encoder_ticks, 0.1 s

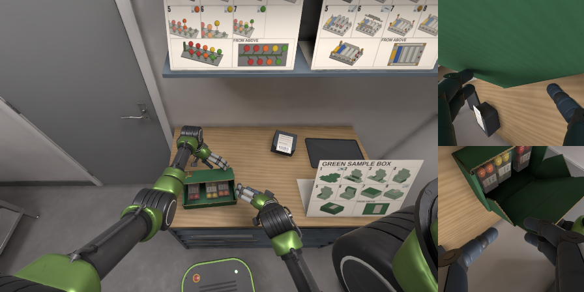R joints -12 -38 132 -21 -61 -44, 394 -153 1090, 75 42 -51, -4 80 60, 36, tips 0 -27 146, 12 26 147, -12 26 147. L joints -20 32 51 6 -79 -108, 565 -67 988, -36 -60 -71, 48 53 -70, 102, tips 0 60 146, 12 -59 147, -12 -59 147. Torso joints 835. Base. Head -8 55. Camera 104 -10 1830, 57 -8 -82, -14 -99 0
1910,1621,3552,1810,1355,1551,36,0,-27,146,12,26,147,-12,26,147,1823,2408,2629,2118,1153,817,102,0,60,146,12,-59,147,-12,-59,147,835,0,0,2048,1958,2675

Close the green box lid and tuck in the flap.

2068,1707,3574,2164,1115,1410,38,0,-28,146,12,27,147,-12,27,147,1823,2408,2629,2117,1153,817,102,0,60,145,12,-59,146,-12,-59,147,835,0,0,2048,1957,2675
